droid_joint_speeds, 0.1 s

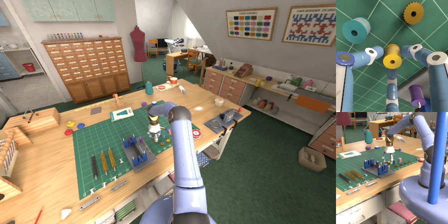R joints 31 56 28 74 -28 57 -101, 611 -148 30, 0 0 -100, -22 98 0, 32, tips 0 -24 146, 21 11 146, -21 12 146. Torso joints 590. Camera 15 105 750, 68 -42 -60, -52 -85 0

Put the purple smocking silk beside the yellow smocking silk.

[0.00, 0.00, 0.00, 0.00, 0.00, 0.00, 0.00, 0.74, 0.000, -0.008, 0.010, 0.000, 0.000, 0.000, -0.010, 0.004, 0.000, 0.000]
